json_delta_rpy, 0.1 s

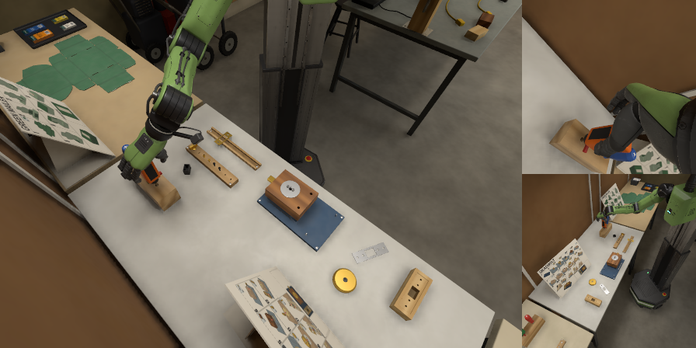R 464 -513 210, -26 -21 -94, 64 -77 0, 68, tips 15 4 125, 21 88 125, 4 88 125, -13 88 122. Base. Camera 901 -270 806, -54 8 -84, 13 99 1

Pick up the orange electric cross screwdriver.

{"arm": {"position": {"x": -4.9, "y": -4.1, "z": -4.7}, "rotation": {"roll": -0.3, "pitch": 0.4, "yaw": 0.0}, "grip": 0.66}}
